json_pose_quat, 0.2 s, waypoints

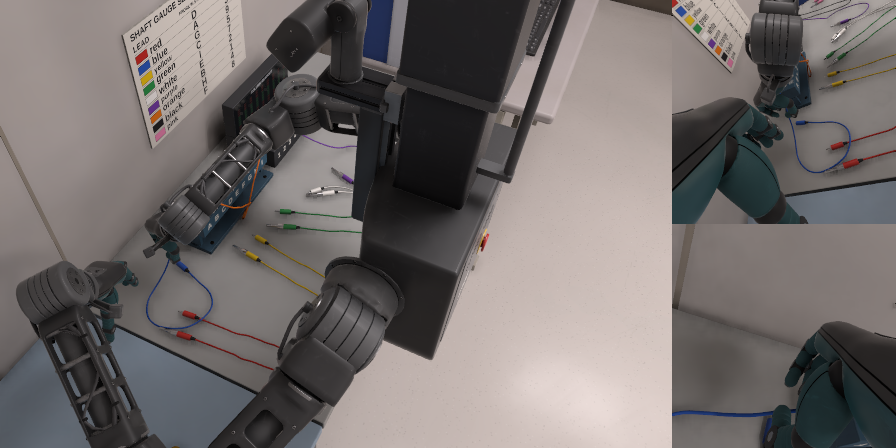R 538 66 78, 1 -1 -100, 92 -40 1, 12, tips 17 27 106, 18 66 108, 6 44 74, -10 41 66. L 444 287 226, 0 0 -100, -34 94 0, 96, tips 15 12 123, 21 -106 124, 4 -106 125, -13 -107 122. Base. Camera -126 666 1148, 26 -60 -76, -90 -43 3
{"right": {"position": [0.538, 0.066, 0.078], "rotation": [0.006, 0.837, 0.546, 0.000], "gripper": 0.012, "thumb": [0.017, 0.027, 0.106], "index": [0.018, 0.066, 0.108], "middle": [0.006, 0.044, 0.074], "ring": [-0.010, 0.041, 0.066]}, "left": {"position": [0.444, 0.287, 0.226], "rotation": [0.000, -0.175, 0.985, 0.002], "gripper": 0.096, "thumb": [0.015, 0.012, 0.123], "index": [0.021, -0.106, 0.124], "middle": [0.004, -0.106, 0.125], "ring": [-0.013, -0.107, 0.122]}, "base": [0.000, 0.000, 0.000]}

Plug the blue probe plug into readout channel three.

{"right": {"position": [0.536, 0.066, 0.065], "rotation": [0.007, 0.938, 0.348, 0.000], "thumb": [0.017, 0.028, 0.106], "index": [0.017, 0.066, 0.108], "middle": [0.007, 0.044, 0.074], "ring": [-0.010, 0.040, 0.067]}, "left": {"position": [0.444, 0.287, 0.225]}}
